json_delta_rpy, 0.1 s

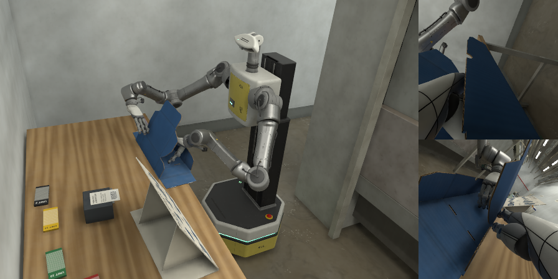R 665 -147 59, 23 23 -95, -23 96 17, 40, tips 30 105 101, 29 154 105, 5 167 110, -19 156 105. L 564 95 19, 64 -3 -76, -7 99 -10, 60, tips 12 -13 134, 25 -89 135, 7 -89 135, -11 -90 132. Base. Camera 1030 1543 1009, -38 -78 -50, -91 41 5

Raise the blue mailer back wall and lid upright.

{"left": {"grip": 0.43}}
